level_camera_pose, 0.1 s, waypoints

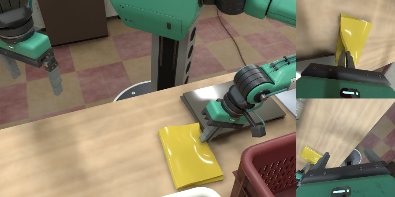R -247 426 455, 0 100 0, -90 0 44, 110. L 164 645 456, -41 91 -10, -88 -42 -22, 4. Camera 697, 0 73 69, 100 0 0
R438606364500600500410500544110 L541661364459591490412458478004

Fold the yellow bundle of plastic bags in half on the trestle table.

L542665364459591489412458478000
